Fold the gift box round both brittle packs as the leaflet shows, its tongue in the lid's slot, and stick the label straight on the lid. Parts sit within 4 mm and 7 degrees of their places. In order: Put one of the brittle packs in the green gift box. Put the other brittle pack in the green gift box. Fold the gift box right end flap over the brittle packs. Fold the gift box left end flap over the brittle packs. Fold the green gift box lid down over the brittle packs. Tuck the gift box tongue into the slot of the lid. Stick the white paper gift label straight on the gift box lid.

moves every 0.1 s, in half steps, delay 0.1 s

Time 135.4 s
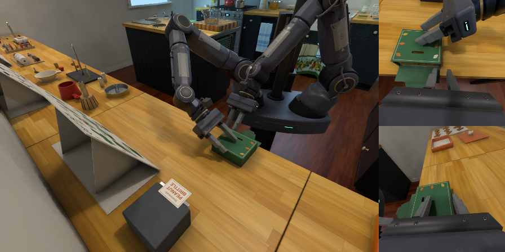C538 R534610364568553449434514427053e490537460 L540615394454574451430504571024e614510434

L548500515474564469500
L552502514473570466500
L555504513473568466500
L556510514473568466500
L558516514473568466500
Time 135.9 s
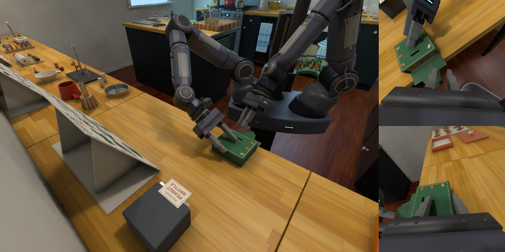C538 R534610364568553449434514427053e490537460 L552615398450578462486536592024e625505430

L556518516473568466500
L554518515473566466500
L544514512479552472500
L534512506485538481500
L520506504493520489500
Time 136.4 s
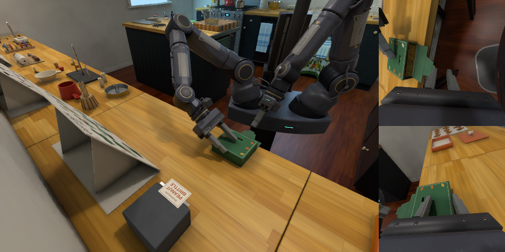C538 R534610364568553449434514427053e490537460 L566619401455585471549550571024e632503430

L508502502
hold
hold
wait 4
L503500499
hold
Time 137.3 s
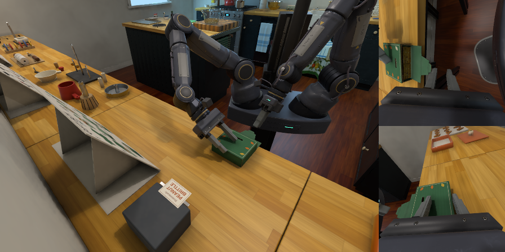C538 R534610364568553449434514427053e490537460 L568620402457586473558550565024e633503428

L502500501
hold
L502502501
L501514498
L501528496498502499500
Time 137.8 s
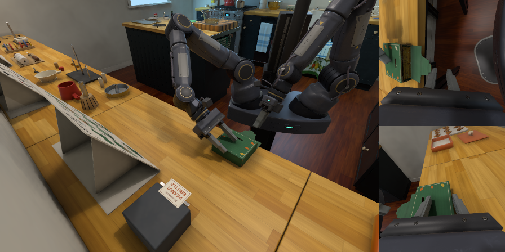C538 R534610364568553449434514427053e490537460 L568621401457586473558550565024e632503428

L500536494
L491540482494500505500
L476544471488500511500
L465528466484502518500
L463500465480502523500
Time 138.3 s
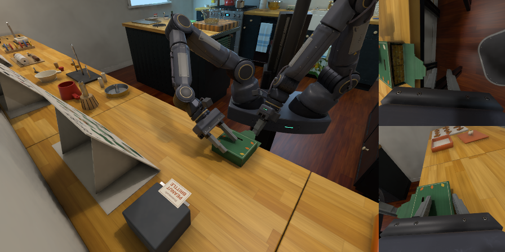C538 R534610364568553449434514427053e490537460 L565630397454583469557554562024e622509412

L470472469481500521500
L478458476488500513500
L485458481
L486464483e523478526
L488468484503500497500e521480532
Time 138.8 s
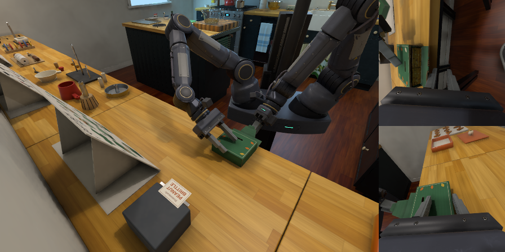C538 R534610364568553449434514427053e490537460 L558625390444572459549569553024e622512406

L492468487504500495500e523480534
L490468486503500497500e521484528
L486472483500500500500
L485480481
L484484478497500503500
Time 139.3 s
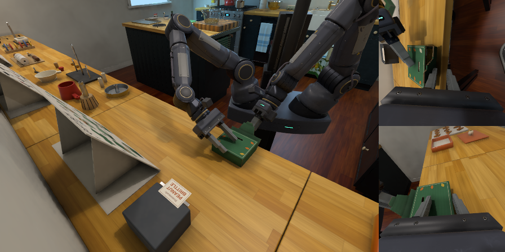C538 R534610364568553449434514427053e490537460 L554617386445574461551566555023e627507413

L487480481494500506500
L492472487491500508500
L493470489497498503500
L486476485503498497500e494492540
L494504486508500488500e462500574
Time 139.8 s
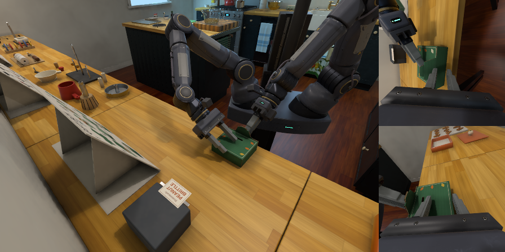C538 R534610364567553449433514427053e490537460 L551612382443571458548570553023e629506414

L497512489511500487500e435510612
L488498490508500494500e431522625
L483494488507500498500e436532601
L487496489508500496500e447536573
L497500495506500494500
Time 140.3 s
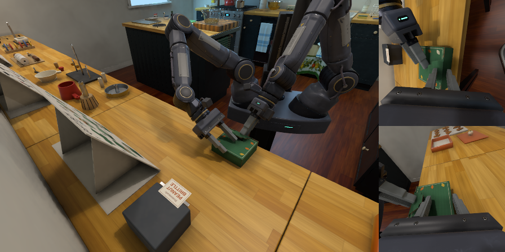C538 R534610364567553449433514427053e490537460 L548611378448578464553562558024e616509439

hold
hold
hold
L506508502
L508512502
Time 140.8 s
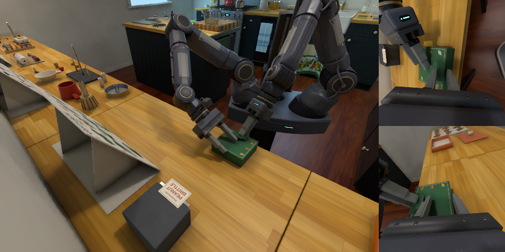C538 R534610364567553449433514427053e490537460 L547611378450580466555559559024e612512445

R503504503 L509514505
R501502503 L509510505
L509508505
R503502503499500504513
L506508502
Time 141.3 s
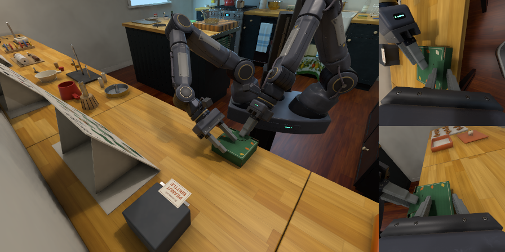C538 R534610364567553449433513427053e490537460 L548612379450579466554560559024e613511442

hold
hold
R502502501
hold
hold
R503500503
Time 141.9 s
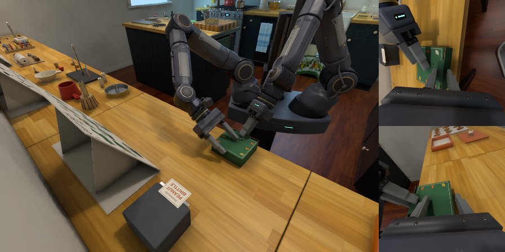C538 R534610364567554449433513427066e490537460 L548612379450579466554560559024e613511442

R505500504
R506504506499500502500
R506506506
L503506499
L499504496
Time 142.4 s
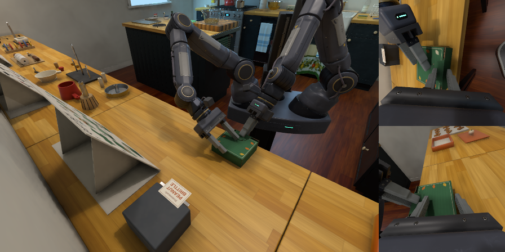C538 R535611365567554448433513427065e490536460 L548612379450579466554560559024e613511442

L497500495
L499494497
L499490497
L499486496
L496488492
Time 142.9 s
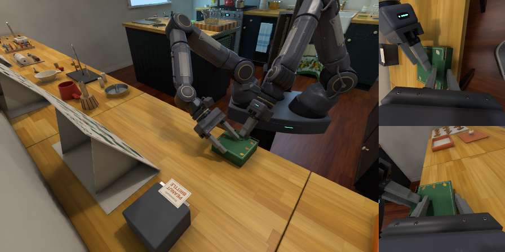C538 R535611365567553448433513427065e490537460 L548612378451580467555558560025e612512445

L492492491
L490494491
L490494491
hold
R508506507501496503505
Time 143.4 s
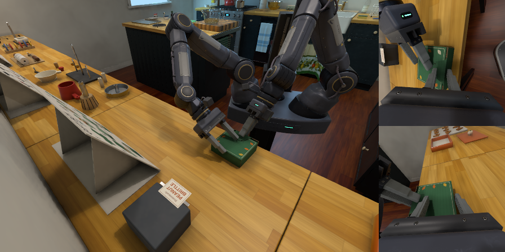C538 R534610364566553448433513427065e490537461 L547611377451581467555557560025e611513445

R512506510
R512504510
hold
R512504510
R513504511
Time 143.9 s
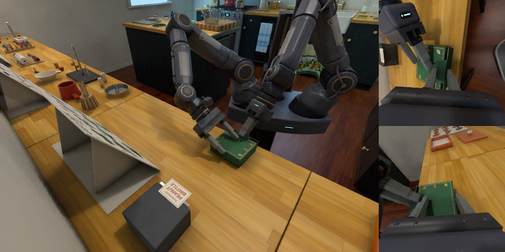C538 R534610364566554448432512427069e490536461 L547611377452581468556557560025e610513446

hold
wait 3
R513504511500496500504 L495494496
L497494497
R515504511 L497494497
R515504511 L498494499
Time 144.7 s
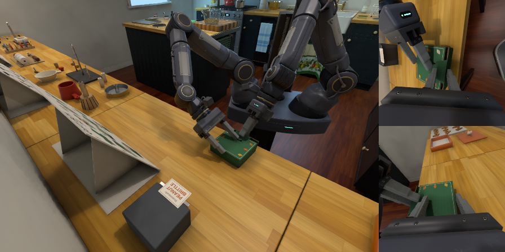C538 R534611365566554447432512428069e490536461 L547611378452581468556557560025e611513446

L498494499
L497494497
hold
hold
hold
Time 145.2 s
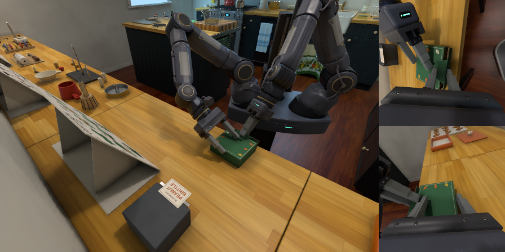C538 R535611365566554447432512428072e490536461 L548611378451581467556558560025e611513445

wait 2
L500496500
L503500503
L505502506
L503504505
R509502505 L501504503
R507500504503498499500 L501502503
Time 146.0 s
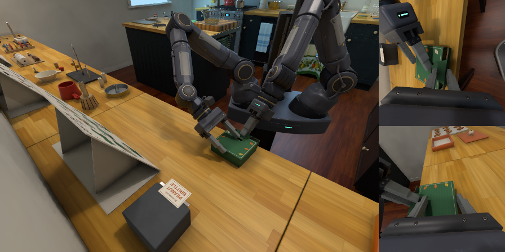C538 R535611365566554448433512427073e490536461 L549612379451580466555559560024e613512444

R505496504511498493500
R505494504516498488500
R505496504511498491500 L500502500
L499502497
hold
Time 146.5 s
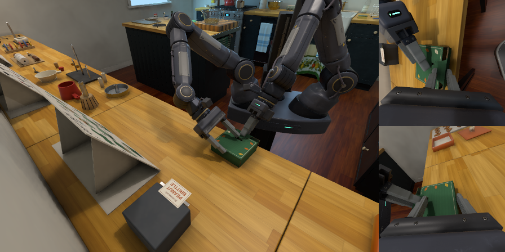C538 R535610365569554452434521428073e491536459 L549612379450580466555559559024e613511444

L499502497
hold
hold
R505500504503498499500
hold
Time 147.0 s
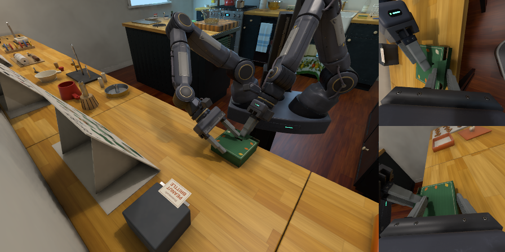C538 R535610365570553452434521428073e491536459 L548612379450580466555559559024e613512443

hold
R507502504497500503500
R507504504494500506500 L500500500
R509504505491498508500 L500498500
R507504504491498508500 L499494502
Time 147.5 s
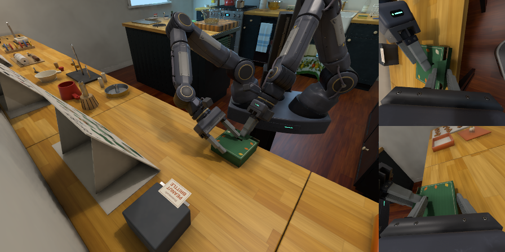C538 R535610366568554451433518428073e491536460 L548612379450580466555559559024e613512444

R507504504 L499492502
L500490500
R505504504499498502500
hold
L499494497
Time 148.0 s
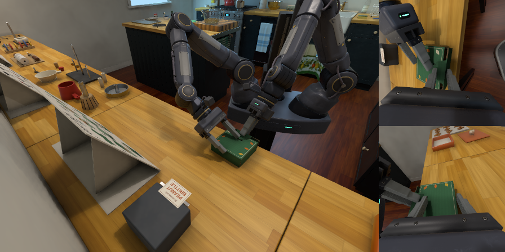C538 R535611366567554449433513427073e490536461 L548611379451580467555558560024e612512445

hold
hold
L500492500
L501492503
L500492500
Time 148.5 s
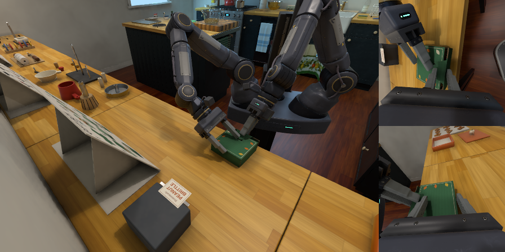C538 R535611366567554449433513427073e490536461 L548611379451581467555558560024e612512445

R505504504499500502497 L497492497
R506504502 L495494494
L494494494
R506504502 L494496494
L494496494
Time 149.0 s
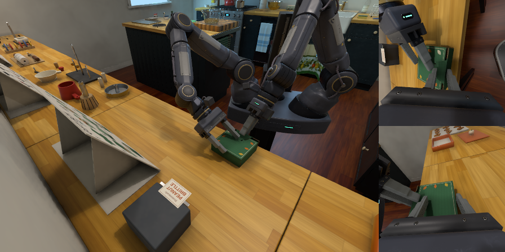C538 R535611365567554448433513427071e490536461 L548611379451581467555558560025e612512446

L494496494
hold
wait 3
L494496492
L492494491
L490494491
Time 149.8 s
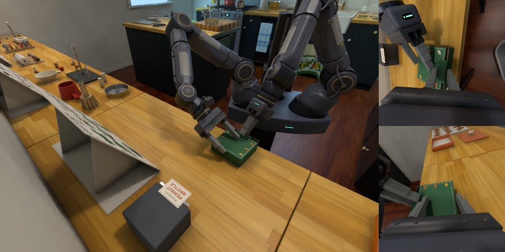C538 R535611365567554448433513427070e490536461 L548611378451581467555558560025e611513446

L490494491
L490494491
hold
L492494493
hold
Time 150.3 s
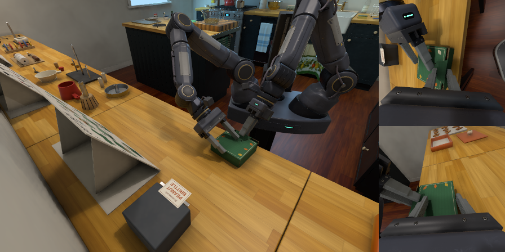C538 R534611365566554447432513428070e490536461 L547611378452581468556557560025e611513446

hold
R510504507499496502495
hold
hold
R510504507499496502505
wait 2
R512504508
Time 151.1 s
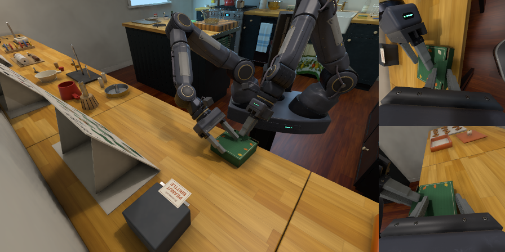C538 R534611365566553447432513428067e490536461 L547611377452581468556557560025e611513446

R511502506
R508502502
R508502502499496502500
hold
hold
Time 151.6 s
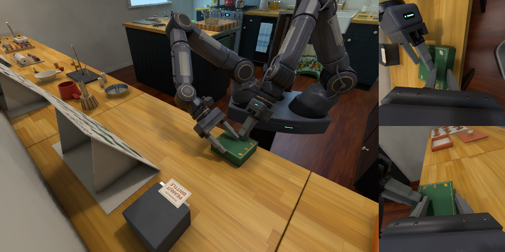C538 R534611365566554448433513427066e490536461 L547611377451581467555558560025e610513446

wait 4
R508504502499498502514
R510504503499498502505
R511504506 L496496499
R511504506
hold
R507504504499498502500
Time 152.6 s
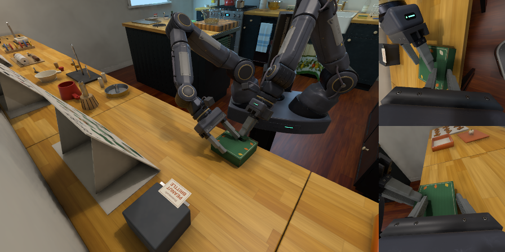C538 R535611365567554448433513427071e490536461 L547610377451581467555558560024e611513446

R507504504499498502497
hold
R509504505
hold
L497498497
L497502497
R509504505499498502504 L497506497
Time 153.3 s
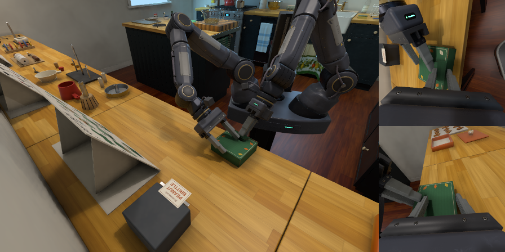C538 R535611365566554448433513427069e490536461 L547610377451581467555558560025e611513446

L497510497
L497512497
L497514497
R509502505501496503490 L497514497
L497516497
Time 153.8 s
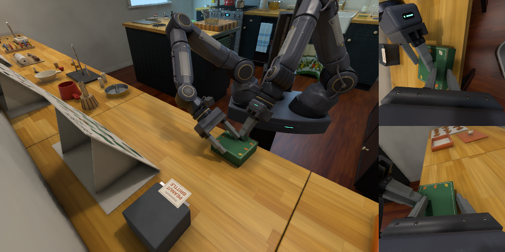C538 R535611365566554448432512427072e490536461 L547611377450580466555559559025e611513444

L498518499
R506502502500498500500 L498520499
R506502502
L499512497
hold
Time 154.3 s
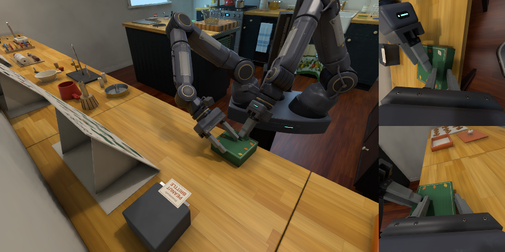C538 R534611365566554448433513427063e490536460 L547612378450579465554560559025e611512443

hold
R503488497 L504506501
R499472496502500501500 L511496506
R487462500514510502500 L518476502
R475464511528522505462 L516456495502500501510
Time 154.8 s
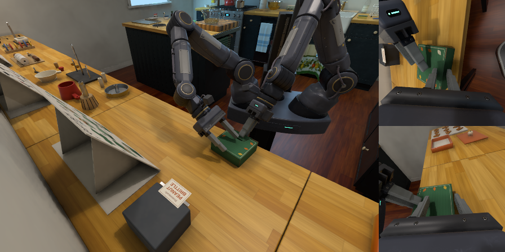C538 R534607364566555449432515428062e492535460 L548612378450580466555559559024e612512443

R469472519541532505500 L491456476501504504500
R463480524549538505500 L461466458499510510500
R458482527551542506500 L443470442496514513500
R459482531551540506500 L440468439493518515500
R460480533551540506500 L438466438491520514500
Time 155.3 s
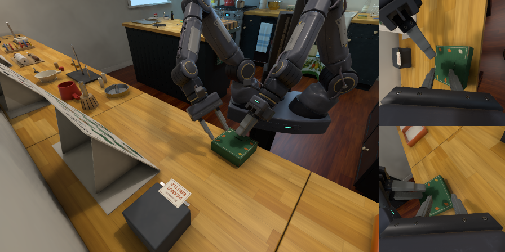C538 R524601370548577457413533463041e508517461 L540602368442576469555564554034e613511438

R460480533553542504500 L435464435489522515500
R462478534551540504500 L435468435487522515500
R464476535551540506500 L433472433485522514500
R464476535551540506500 L433476433483520515500
R466478533551540504500 L433482433482518517500
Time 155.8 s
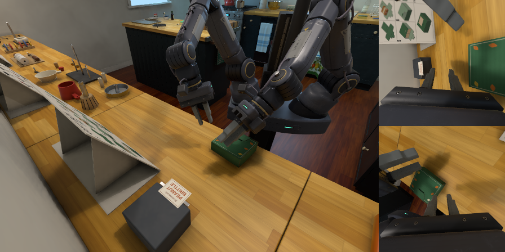C538 R513595379532593483407534516024e516512459 L522594349428564474555576535034e609516418

R471482531551540504500 L431488432484516518500
R479490527551540506500 L434492431484514518500
R490502518551540506500 L435494435483512520500
R501510509549538503500 L438496443485510520500
R508514502539530502500 L455496458488506517500
